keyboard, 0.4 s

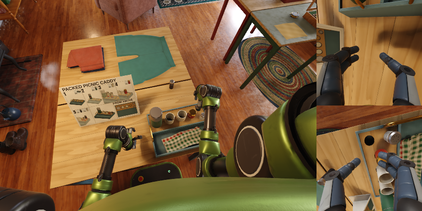R 251 826 454, 0 100 0, 12 0 -99, 41, tips 0 -29 145, 12 29 146, -12 28 147. L -153 885 246, 11 87 49, 25 45 -86, 48, tips 0 33 146, 12 -31 147, -12 -32 147. Base. Camera 1744, 0 89 46, 100 0 0

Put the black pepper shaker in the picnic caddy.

R> a61 f1 w85 q7
